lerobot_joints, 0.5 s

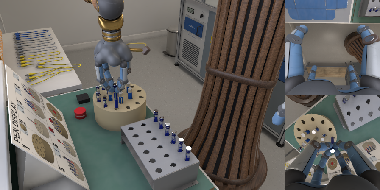R joints 63 83 -90 115 84 -93 71, 612 -322 1005, 0 0 -100, 94 -33 0, 9, tips 0 -14 178, 15 0 178, 0 14 178, -14 0 178. L joints 53 101 -87 98 101 -91 148, 701 293 1149, 0 0 -100, 20 -98 0, 195, tips 0 110 179, 110 0 179, 0 -110 179, -110 0 179. Torso joints 349. Camera 1229 142 1482, -72 -41 -56, -50 87 1
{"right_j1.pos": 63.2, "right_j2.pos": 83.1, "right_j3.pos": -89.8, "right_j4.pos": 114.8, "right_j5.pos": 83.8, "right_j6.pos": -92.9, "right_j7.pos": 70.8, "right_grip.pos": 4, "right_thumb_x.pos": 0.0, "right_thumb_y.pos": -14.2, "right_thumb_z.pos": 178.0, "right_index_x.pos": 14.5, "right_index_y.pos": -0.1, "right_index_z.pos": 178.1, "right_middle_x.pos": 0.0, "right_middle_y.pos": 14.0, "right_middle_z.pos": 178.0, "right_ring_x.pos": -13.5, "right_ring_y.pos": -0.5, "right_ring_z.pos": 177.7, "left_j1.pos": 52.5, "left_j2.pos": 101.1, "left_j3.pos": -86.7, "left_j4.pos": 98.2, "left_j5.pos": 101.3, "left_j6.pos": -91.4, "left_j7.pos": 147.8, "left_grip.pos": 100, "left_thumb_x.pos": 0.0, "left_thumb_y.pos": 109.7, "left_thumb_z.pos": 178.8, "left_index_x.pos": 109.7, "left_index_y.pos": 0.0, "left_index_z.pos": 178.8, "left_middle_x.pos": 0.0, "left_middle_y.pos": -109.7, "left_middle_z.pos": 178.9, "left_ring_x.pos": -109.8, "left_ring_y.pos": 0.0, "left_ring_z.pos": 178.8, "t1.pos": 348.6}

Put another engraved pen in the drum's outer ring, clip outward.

{"right_j1.pos": 63.6, "right_j2.pos": 80.0, "right_j3.pos": -94.5, "right_j4.pos": 114.1, "right_j5.pos": 78.9, "right_j6.pos": -89.9, "right_j7.pos": 70.3, "right_grip.pos": 0, "right_thumb_x.pos": 0.0, "right_thumb_y.pos": -8.1, "right_thumb_z.pos": 174.9, "right_index_x.pos": 4.1, "right_index_y.pos": 0.1, "right_index_z.pos": 172.6, "right_middle_x.pos": 0.2, "right_middle_y.pos": 3.8, "right_middle_z.pos": 172.6, "right_ring_x.pos": -3.6, "right_ring_y.pos": -0.4, "right_ring_z.pos": 171.9, "left_j1.pos": 52.5, "left_j2.pos": 101.1, "left_j3.pos": -86.6, "left_j4.pos": 98.2, "left_j5.pos": 101.4, "left_j6.pos": -91.4, "left_j7.pos": 147.8, "left_grip.pos": 100, "left_thumb_x.pos": 0.0, "left_thumb_y.pos": 109.7, "left_thumb_z.pos": 178.8, "left_index_x.pos": 109.7, "left_index_y.pos": 0.0, "left_index_z.pos": 178.8, "left_middle_x.pos": 0.0, "left_middle_y.pos": -109.7, "left_middle_z.pos": 178.9, "left_ring_x.pos": -109.8, "left_ring_y.pos": 0.0, "left_ring_z.pos": 178.8, "t1.pos": 348.0}
